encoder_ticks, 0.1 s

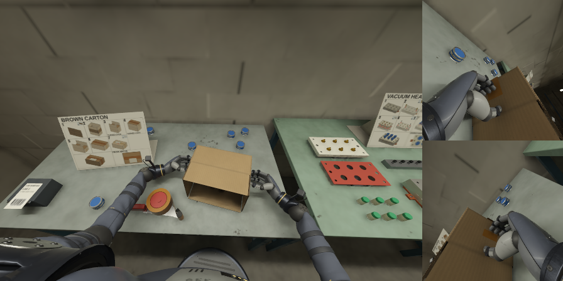R joints -4 22 -13 83 122 -39 -12, 486 -121 878, 10 100 0, 99 -10 -14, 39, tips 15 20 125, 21 74 125, 4 74 125, -12 75 122, -28 77 109. L joints 9 25 -10 65 122 -60 -11, 512 174 878, -9 -100 0, -99 9 14, 40, tips 14 -19 124, 21 -74 125, 4 -75 125, -13 -75 122, -28 -77 109. Torso joints 784. Base. Head 9 47. Camera 129 13 1495, 67 11 -73, 16 -99 0
2006,2300,1904,2993,3440,1603,1917,39,15,20,125,21,74,125,4,74,125,-12,75,122,-28,77,109,2148,2330,1931,2792,3435,1362,1921,40,14,-19,124,21,-74,125,4,-75,125,-13,-75,122,-28,-77,109,784,0,0,2048,2151,2583

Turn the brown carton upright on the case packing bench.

2019,2381,1820,3065,3393,1699,2121,40,15,19,124,21,74,125,4,74,125,-12,76,122,-28,77,109,2139,2387,1872,2880,3405,1436,2093,40,15,-19,124,21,-74,125,4,-75,125,-13,-75,122,-28,-77,109,783,0,0,2048,2151,2583
